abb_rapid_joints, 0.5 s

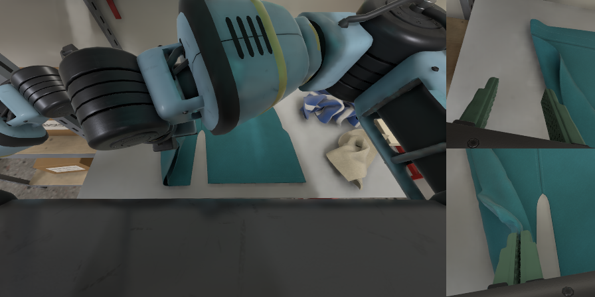R joints 128 -5 -86 110 69 -98 -78, 402 111 898, 45 7 -89, 17 -98 1, 3. L joints 90 67 -61 124 41 -64 -126, 577 304 849, 73 -8 -68, -10 -99 0, 52. Torso joints 310. Base. Head 0 63. Camera 207 0 1190, 46 0 -89, 0 -100 0
T_ROB_R: MoveAbsJ [128.1,-4.6,-86.5,109.7,69.0,-98.2,-77.9], vmax, fine, tool0;
T_ROB_R: g_MoveTo 2.9;
T_ROB_L: MoveAbsJ [90.0,66.8,-61.4,123.6,41.5,-64.0,-125.5], vmax, fine, tool0;
T_ROB_L: g_MoveTo 52.1;
Set_torso [310.3];
Set_base [0.0,0.0,0.0];
Set_head [0.1,62.9];

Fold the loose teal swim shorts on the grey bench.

T_ROB_R: MoveAbsJ [128.1,-4.6,-86.5,109.6,69.0,-98.3,-77.8], vmax, fine, tool0;
T_ROB_R: g_MoveTo 0.0;
T_ROB_L: MoveAbsJ [92.5,54.5,-62.6,105.8,39.7,-59.0,-133.1], vmax, fine, tool0;
